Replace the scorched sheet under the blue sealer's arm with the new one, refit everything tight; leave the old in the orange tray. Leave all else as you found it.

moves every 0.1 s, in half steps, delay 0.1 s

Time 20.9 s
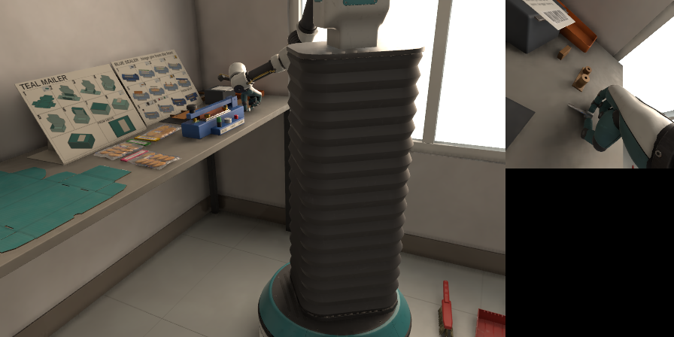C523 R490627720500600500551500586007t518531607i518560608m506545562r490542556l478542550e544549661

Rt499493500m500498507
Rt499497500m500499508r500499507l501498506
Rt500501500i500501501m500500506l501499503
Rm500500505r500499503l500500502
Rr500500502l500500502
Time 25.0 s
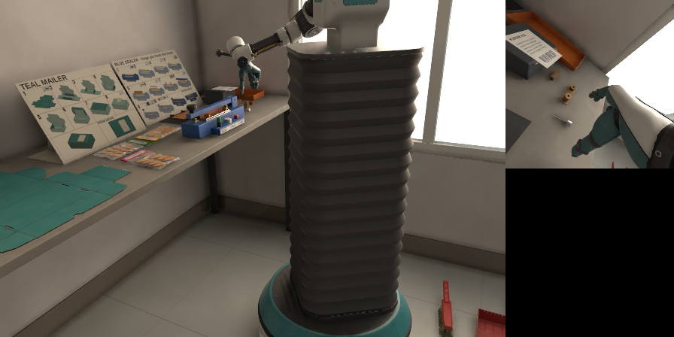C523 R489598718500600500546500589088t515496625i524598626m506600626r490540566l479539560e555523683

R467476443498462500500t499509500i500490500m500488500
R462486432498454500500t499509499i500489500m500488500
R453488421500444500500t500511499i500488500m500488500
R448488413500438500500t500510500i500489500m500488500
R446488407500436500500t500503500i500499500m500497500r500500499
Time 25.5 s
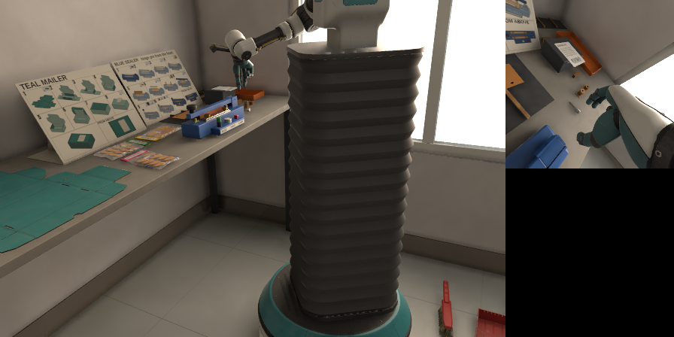C523 R480593702500600500508500600053t515513624i524581626m506582626r490540566l479539560e558528680

R444488406500434500500t501512498i499495499m500493498r500500497l500501498
R442488406500434500500t500501500i500498500m500498500r500500499l500501500
R442490406500434500500t501511498i499491499m500493498r500500499l500500499
R444490406500434502500t500497501i500500501m500501501r500500502l500500501
R446490411500436502500i500501500m500501500
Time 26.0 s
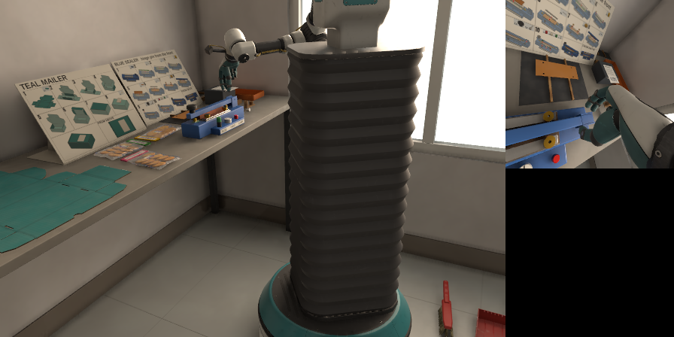C523 R466590679501600500454500589035t515523623i523573625m506573624r490540565l479539559e558545666

R451490417500442500500m500502501r500500501
R458492428500450500500
R465492439500458502500
R472498451500468502500
R479504464500476500500
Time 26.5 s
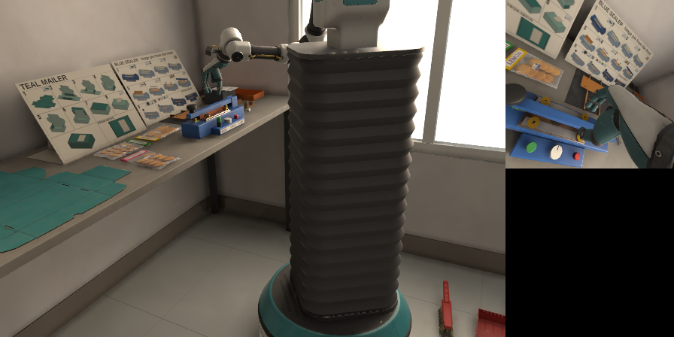C523 R455589661500600500420500560041t515519624i524576625m506575625r490540566l478539559e554554655

R486514477500484500500i500499500
R495520487
R499518494
R500508498500500500500
R500500498
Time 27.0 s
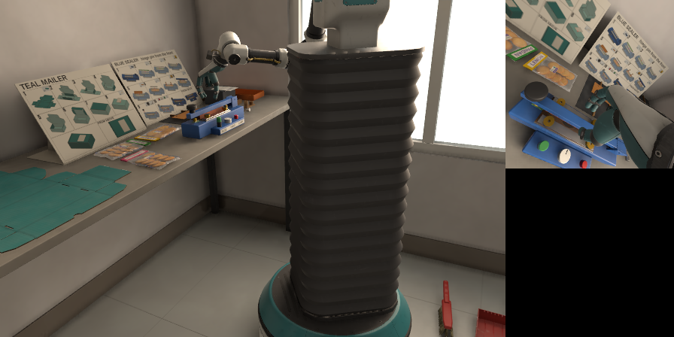C523 R452593657500600500415500552041t515519624i524575625m506575625r490540566l478539559e553557651

hold
hold
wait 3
R500516498
R500534496500498500500
R502542496
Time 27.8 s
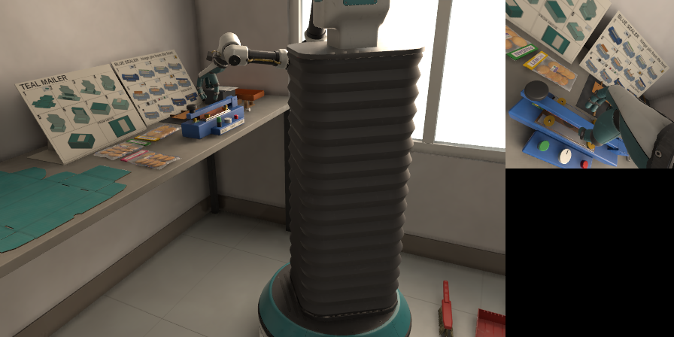C523 R452595657500600500414500552041t515519625i524575625m506575625r490540566l478539559e554557649

R502536496
R500528498
R500520498
R500508498
R500502498
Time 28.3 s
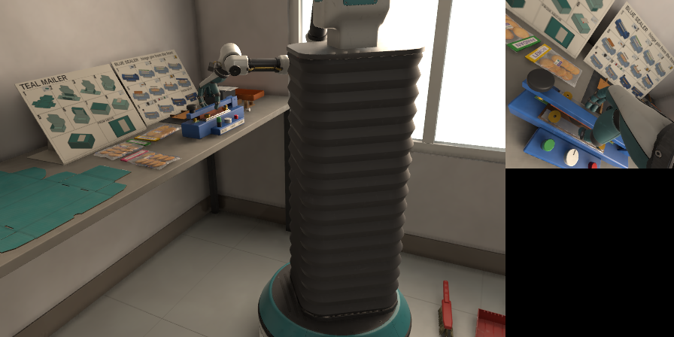C523 R452603657500600500414500551041t515519625i524575625m506575625r490540566l478539559e555559646

hold
Rt500505500i500495500m500495500
hold
Rt500505500i500495500m500495500
Rt500505500i500495500m500495500
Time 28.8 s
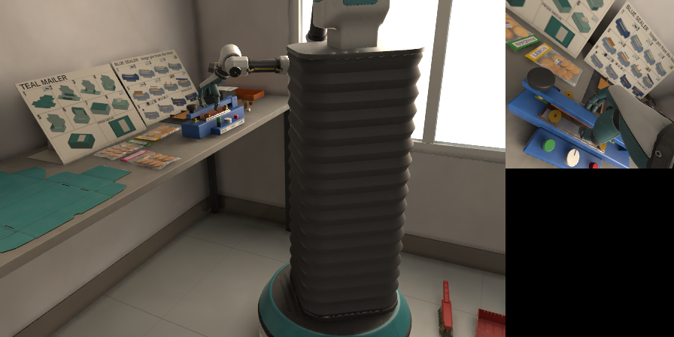C523 R453603657500600500414500551033t515523625i524570625m506571625r490540566l478539559e555559646

Ri500495500m500495500
Rt500504500i500495500m500495500
Rt499505500i500495500m500495500
Rt499505500i500495500m500495500
Rt500505500i500499500m500495500
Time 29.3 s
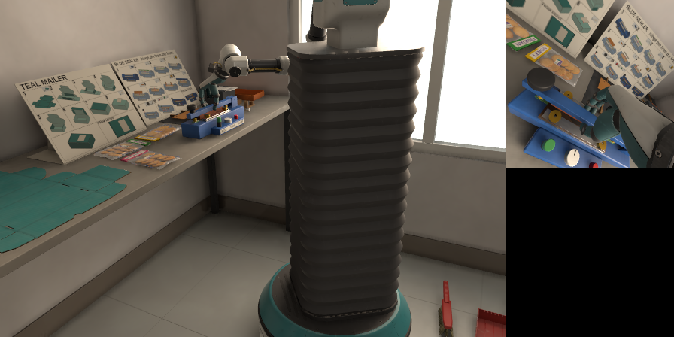C523 R452603657500600500414500551020t515529625i524564626m506564625r490540566l478539559e555559646

Rt500503499i500498499m500499499
Rt501508497i499496498m500497498r500500498l500500499
Rt501513496i499493498m499494497r500500497l501500497
Rt501514496i499493498
R500494498m499493497r500500497
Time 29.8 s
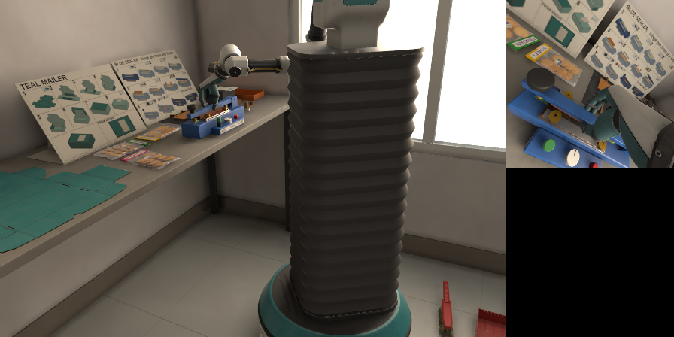C523 R452603657500600500414500551018t515530624i524563625m506563625r490540564l479540558e555559646

R500490498i499493498r500500497l501500498
R500480498l500500498
R500470498r500500497l500500498
R500458498l500500498
R500450498r500501497l500501498
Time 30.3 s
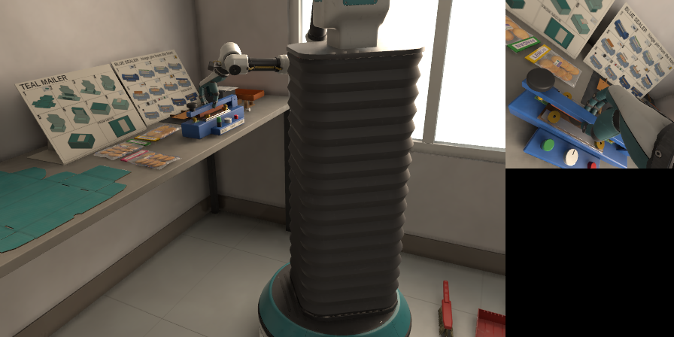C523 R453600657500600500414500551017t515530624i524563625m506563625r490540560l479540555e554558648

R500454498
R500464498r500501498l500501498
R500480496
hold
R500494498r500501499l500501499
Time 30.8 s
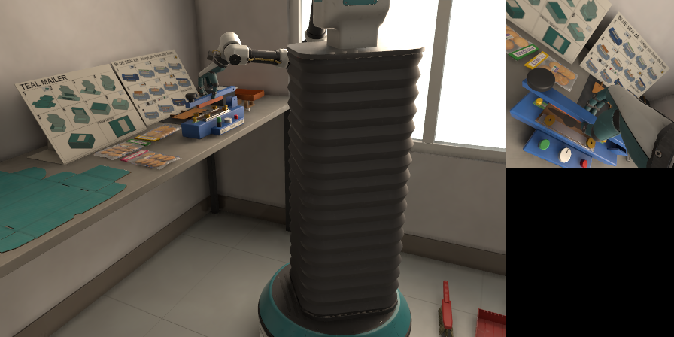C523 R453592657500600500414500551017t515530624i524563625m506563625r490541557l478541552e554556651

hold
hold
R490498483500492500500i499493498m500494498r499502499
R477500466500484500500
R463502446500476500500
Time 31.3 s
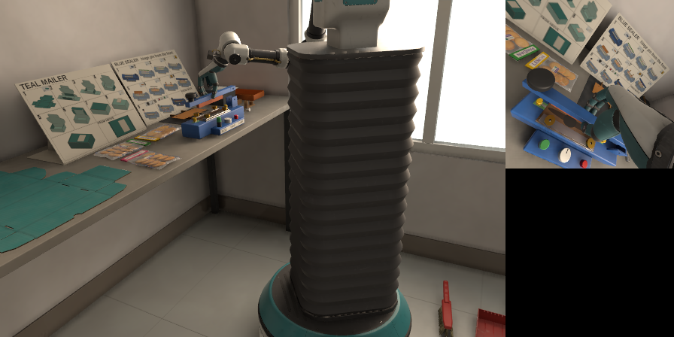C523 R451592655500600500412500548017t515530624i524563625m506563625r490542556l478542551e552558648

R454504433500470500500
R447506423500464500500
R443506418500460500500
R443506416500460500500
R443506416500460502500
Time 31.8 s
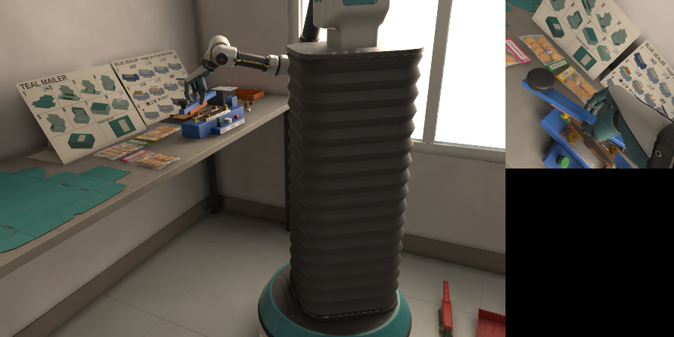C523 R439595638501600500402501521017t515530624i524563625m506563625r490543556l478542551e539563631

R443506416500460502500
R445506421500460502500
R452504429500466502500
R460506438500470500500
R467514447500476500500
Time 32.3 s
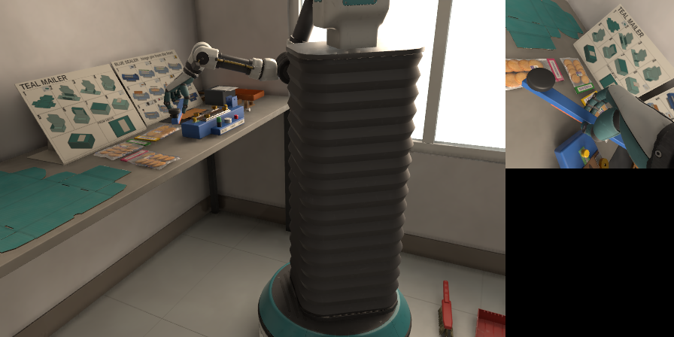C523 R425597619500600500401500489017t515530624i524563625m506563625r490543556l478542551e526562617

R472528455500480502500
R483546470500486502500
R493558485498492500500
R499558494
R502554498
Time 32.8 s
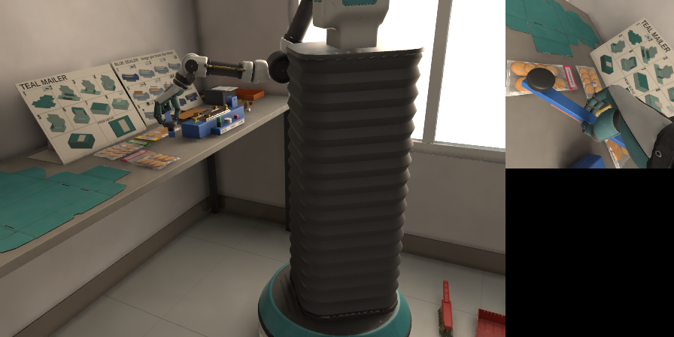C523 R420609611501600500403501475017t515530624i524563625m506563625r490543556l478542551e522560613

R502540498
R502528500
R502518500
R502514500t501510497i499495498m500495498
R502506498t500503499i500498499m500498499
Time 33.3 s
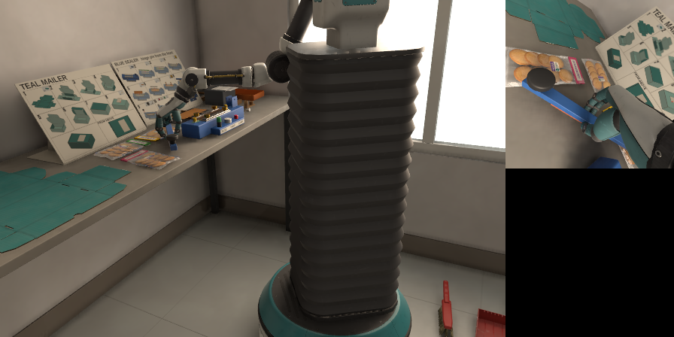C523 R420618611501600500403501475017t515530624i524563625m506563625r490543556l478542551e521560612

R502500498t500499500i500501500m500501500
Rt500497500i500503500m500504500
Rt500495500i500505500m500505500
Rt500489500i500511500m500511500r500498504l501498502
Rt500491500r500499504l500499503
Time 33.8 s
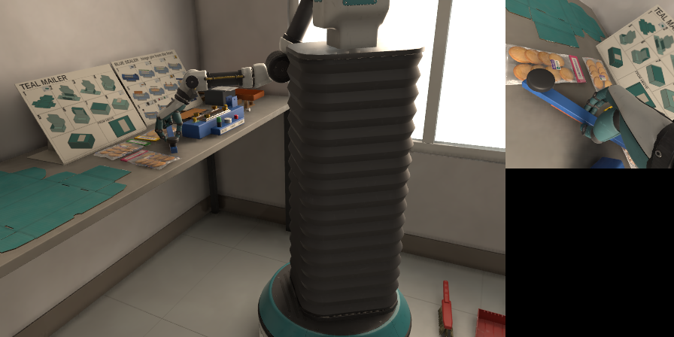C523 R420619611500600500403500476029t515524624i524569625m506569625r490543556l478541551e521560612

Rr500498507l501498506
Rr500500504l500499504
Rr500500504
Rr500500502l500500502
Rr500500502
Rr500500502
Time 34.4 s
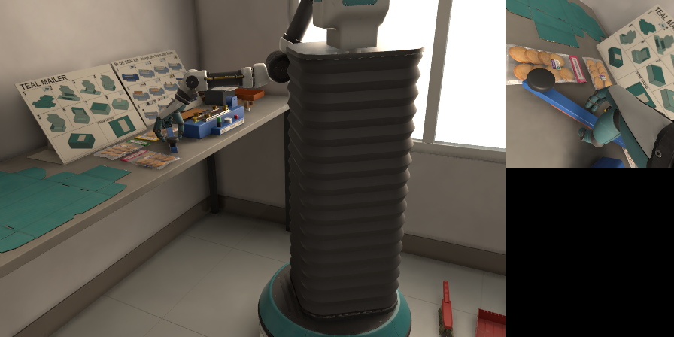C523 R420619611500600500403500476042t515518624i524575625m506575625r490541564l478539557e521560612

Rl501500501
Rr500499501l501500501
Rr500499501
R502484498
R502464500502502500500
R506452505502510500500t501503500m500499500
R513454509500522500500t501508499i500497500m500497499r500500498l500500499
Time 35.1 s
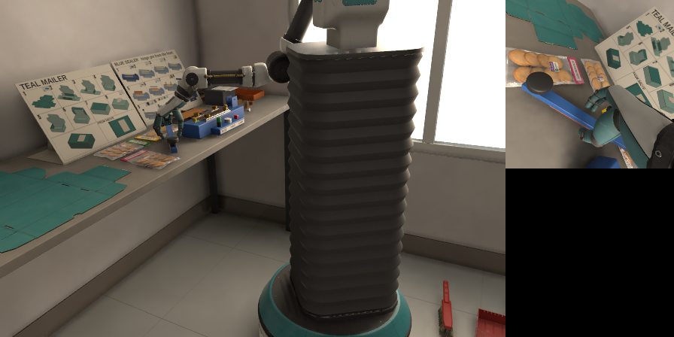C523 R420614612500600500402500478042t515518624i524575625m506575625r490540566l479539559e522560612

R521464516500534500500t500503500i500499500m500499500r500500499l500500501
R524472520500544502500t500507499i500496500m500496499r500500499l500500499
R532478527500558500500t500497501i500500501m500500501r500500501l500500501
R537476532500572500500
R543472538500582500500i500501500
